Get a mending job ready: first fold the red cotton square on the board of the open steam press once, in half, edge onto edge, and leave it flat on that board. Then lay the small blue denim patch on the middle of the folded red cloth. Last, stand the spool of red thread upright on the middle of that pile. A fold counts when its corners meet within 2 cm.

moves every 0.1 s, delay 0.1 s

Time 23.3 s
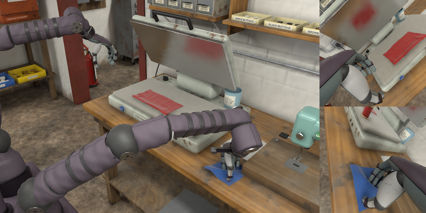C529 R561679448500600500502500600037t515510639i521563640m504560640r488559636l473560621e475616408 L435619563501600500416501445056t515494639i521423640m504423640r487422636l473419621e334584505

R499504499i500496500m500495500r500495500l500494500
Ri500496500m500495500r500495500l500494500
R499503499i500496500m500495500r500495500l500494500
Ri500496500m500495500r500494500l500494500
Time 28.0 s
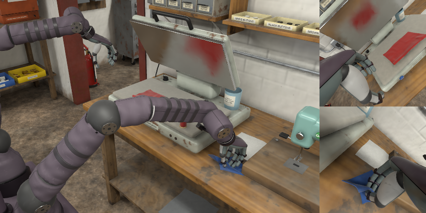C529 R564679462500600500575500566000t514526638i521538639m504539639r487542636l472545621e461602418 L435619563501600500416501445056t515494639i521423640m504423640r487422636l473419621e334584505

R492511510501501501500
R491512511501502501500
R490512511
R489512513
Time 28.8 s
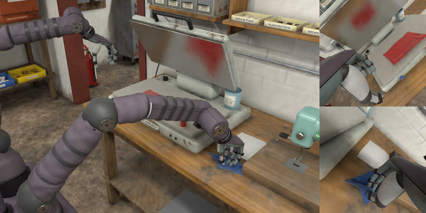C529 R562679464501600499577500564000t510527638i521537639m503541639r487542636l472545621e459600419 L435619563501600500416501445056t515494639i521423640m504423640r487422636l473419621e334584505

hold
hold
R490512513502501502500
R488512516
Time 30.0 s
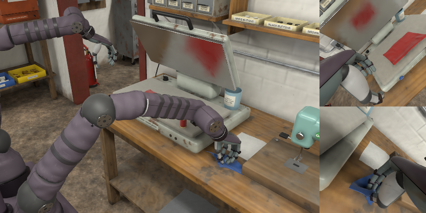C529 R560679467503600498580499561000t504529637i519532636m503543639r487543636l472545621e457599422 L435619563501600500416501445056t515494639i521423640m504423640r487422636l473419621e334584505

Ri499494496
hold
R487512518i499494496
R486512520502500503500
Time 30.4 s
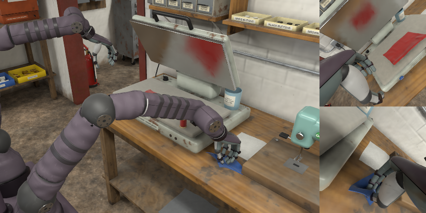C529 R560679467503600498580499560000t503529637i519532636m503543639r487543636l472545621e457599422 L435619563501600500416501445056t515494639i521423640m504423640r487422636l473419621e334584505

R485513523502501503500
R485513525502502503500
R484513526502502504500
hold
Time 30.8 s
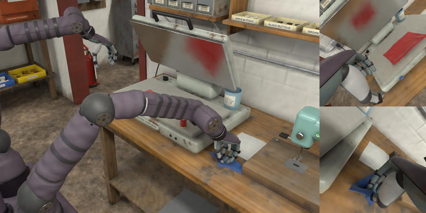C529 R560680468503600498581499558000t503529637i519531636m503543639r487544636l472545621e456599423 L435618563501600500416501445056t515494639i521423640m504423640r487422636l473419621e334584505

hold
hold
Rt515524493
hold
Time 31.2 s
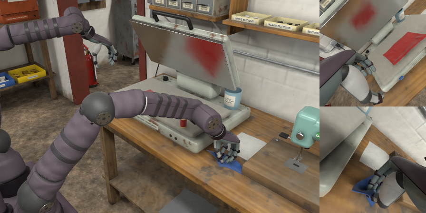C529 R560680469502600498582499558000t501529636i519530635m503543639r487544636l472545621e456599424 L435619563501600500416501445056t515494639i521423640m504423640r487422636l473419621e334584505

hold
R486512520
R486512521503500503500
R487512523503502503500
R489513525502504503500
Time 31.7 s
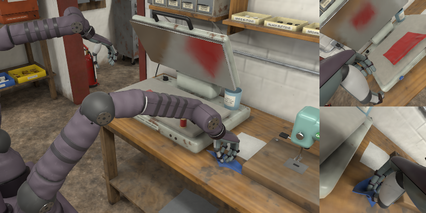C529 R560680470502600498582499557000t499529636i518528633m503542638r487544637l472545621e456599425 L435618563501600500416501445056t515494639i521423640m504423640r487422636l473419621e334584505

R490513527502505503500
R491512528502505503500i500499499
R491512528503505503500 L499500501
R491512527503504503500t520525493r502494497
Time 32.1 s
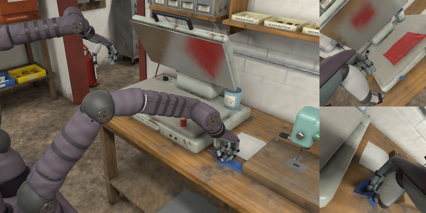C529 R561680472501600498586500550000t497529636i518527632m503541638r487545637l472545621e456600428 L435618563501600500416501445056t515494639i521423640m504423640r487422636l473419621e334584505

hold
hold
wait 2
R488512524503500502500
R489512526503502502500
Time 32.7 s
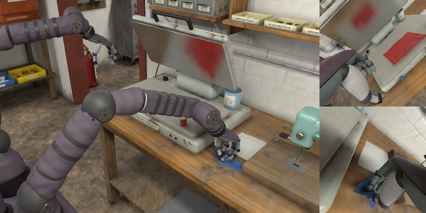C529 R561680472501600497587500549000t497529636i518527632m503541638r487544637l472545621e456600430 L435618562501600500416501445056t515494639i521423640m504423640r487422636l473419621e334584505

R491512528503504502500
R492512530503505502500
R492512531503505502500
R492512530503505502500
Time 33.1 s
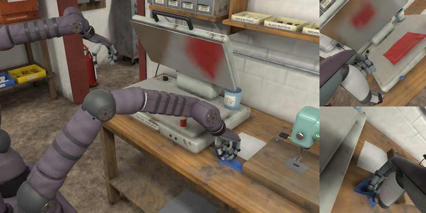C529 R562680474501600497590500544000t496529636i518527632m503541638r487544637l472545621e455601434 L435618563501600500416501445056t515494639i521423640m504423640r487422636l473419621e334584505

R492512528503504502500
R491512527
hold
R489512522
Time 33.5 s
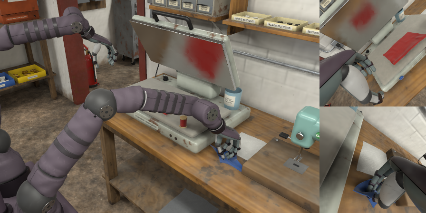C529 R563680476501600497592500540000t497529636i518527632m503541638r487544637l472545621e455602436 L435618563501600500416501445056t515494639i521423640m504423640r487422636l473419621e334584505

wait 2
R489512522503500502500
R490512524503501502500
R491512525503502502500
R491513526503502502500
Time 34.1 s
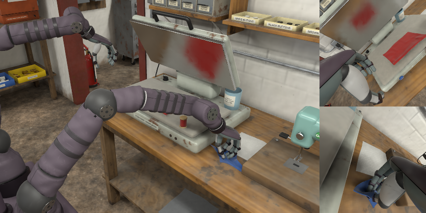C529 R564680477501600497592500538000t497529636i518527632m503541638r487544637l472545621e455603437 L435618563501600500416501445056t515494639i521423640m504423640r487422636l473419621e334584505

R491513523
R490513522503501502500 L499500501
hold
hold
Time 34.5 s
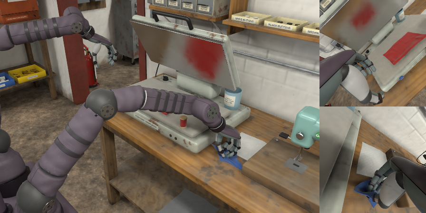C529 R564680478501600497593500536000t497529636i518527632m503541638r487544637l472545621e456603439 L435618563501600500416501445056t515494639i521423640m504423640r487422636l473419621e334584505

hold
R490513520
R491512520503500502500
R492512520503501502500
R493513520503502502500
R493513520503502502500
